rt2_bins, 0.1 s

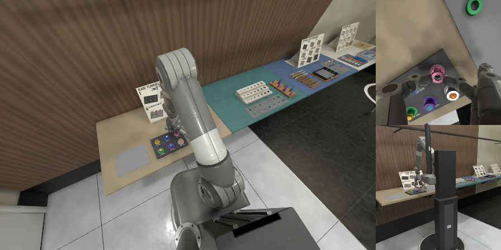R 525 81 49, -2 -3 -100, -41 -91 3, 21, tips 0 -25 158, 30 103 173, 0 20 160, -30 101 174. Base. Camera 9 137 871, 55 -16 -82, -28 -96 0

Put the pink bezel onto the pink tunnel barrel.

0 128 128 126 128 128 124 244 128 128 128 128 128 128 128 128 128 128 128 128 128 128 128
